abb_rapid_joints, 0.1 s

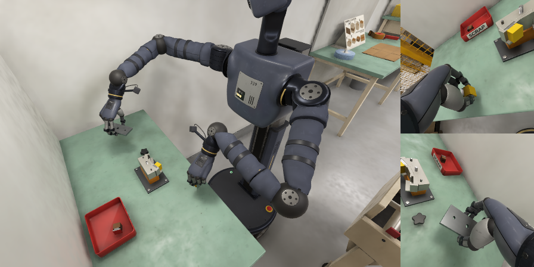R joints 99 63 -107 93 96 -44 -5, 592 -313 143, 0 0 -100, 84 54 0, 46, tips 15 16 124, 24 77 125, 6 77 125, -10 43 56, -22 42 51. L joints 61 31 -84 127 28 -106 100, 435 80 60, 0 0 -100, -97 -25 0, 7, tips 15 -32 124, 17 -65 125, 7 -45 63, -10 -42 57, -22 -41 52. Torso joints 725. Base. Camera 688 466 737, -43 -60 -68, -81 59 -1
T_ROB_R: MoveAbsJ [99.0,63.5,-106.9,93.3,96.3,-44.1,-4.8], vmax, fine, tool0;
T_ROB_R: g_MoveTo 46.4;
T_ROB_R: Set_thumb [15.0,15.7,124.1];
T_ROB_R: Set_index [23.9,77.1,125.3];
T_ROB_R: Set_middle [5.6,77.1,124.9];
T_ROB_R: Set_ring [-9.8,42.8,56.3];
T_ROB_R: Set_little [-21.8,41.8,51.2];
T_ROB_L: MoveAbsJ [60.9,30.8,-83.8,126.7,27.9,-106.5,99.7], vmax, fine, tool0;
T_ROB_L: g_MoveTo 7.4;
T_ROB_L: Set_thumb [15.0,-32.4,124.0];
T_ROB_L: Set_index [17.5,-65.0,125.3];
T_ROB_L: Set_middle [6.6,-44.6,63.1];
T_ROB_L: Set_ring [-10.3,-41.7,56.6];
T_ROB_L: Set_little [-21.8,-41.3,51.7];
Set_torso [725.3];
Set_base [0.0,0.0,0.0];

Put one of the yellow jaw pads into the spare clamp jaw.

T_ROB_R: MoveAbsJ [99.1,63.5,-106.8,93.4,96.3,-44.2,-4.8], vmax, fine, tool0;
T_ROB_R: g_MoveTo 31.9;
T_ROB_R: Set_thumb [16.7,39.7,119.1];
T_ROB_R: Set_index [22.9,65.0,123.3];
T_ROB_R: Set_middle [5.9,65.7,122.0];
T_ROB_R: Set_ring [-10.0,42.2,55.8];
T_ROB_R: Set_little [-21.1,41.0,52.0];
T_ROB_L: MoveAbsJ [64.2,32.8,-82.4,129.2,31.5,-102.1,92.2], vmax, fine, tool0;
T_ROB_L: g_MoveTo 0.0;
T_ROB_L: Set_thumb [19.3,-58.5,113.4];
T_ROB_L: Set_index [19.9,-37.9,113.9];
T_ROB_L: Set_middle [6.6,-44.6,63.0];
T_ROB_L: Set_ring [-10.4,-42.7,56.0];
T_ROB_L: Set_little [-21.7,-42.1,50.8];
Set_torso [724.4];
